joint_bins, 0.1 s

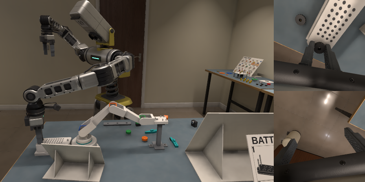R joints -10 119 45 119 -49 101 -132, 292 -279 382, 0 0 -100, 0 100 0, 110. L joints 85 31 -102 67 -88 76 -165, 549 216 63, -1 0 -100, 35 94 0, 23. Torso joints 479. Base. Camera 767 1010 513, -69 -67 -28, -70 71 4

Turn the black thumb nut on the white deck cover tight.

128 128 128 128 128 128 128 255 128 128 127 129 127 128 129 87 128 128 128 128
